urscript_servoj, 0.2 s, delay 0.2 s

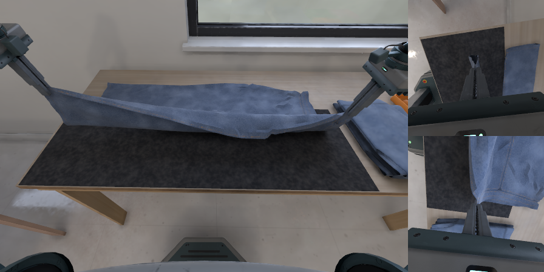R joints 116 71 -112 104 -82 90 -58, 541 -489 163, 3 0 -100, 100 -1 3, 3. L joints 108 69 -94 96 96 -99 -63, 575 501 219, 7 0 -100, 100 -2 7, 3. Torso joints 632. Base. Head 0 52. Camera 130 0 550, 62 0 -79, 0 -100 0
servoj([2.0292, 1.2454, -1.9467, 1.8154, -1.4371, 1.5646, -1.0193]) # right
rq_move(249) # right
servoj([1.8847, 1.1972, -1.6337, 1.6726, 1.6774, -1.7236, -1.1053]) # left
rq_move(249) # left
set_torso([0.632])
set_base([0.000, 0.000, 0.0000])
set_head([0.0016, 0.8999])

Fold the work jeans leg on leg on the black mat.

servoj([2.0236, 1.2379, -1.9494, 1.8048, -1.4395, 1.5618, -1.0221]) # right
rq_move(246) # right
servoj([1.8797, 1.1905, -1.6364, 1.6623, 1.6738, -1.7198, -1.1093]) # left
rq_move(245) # left
set_base([0.014, 0.000, -0.0011])
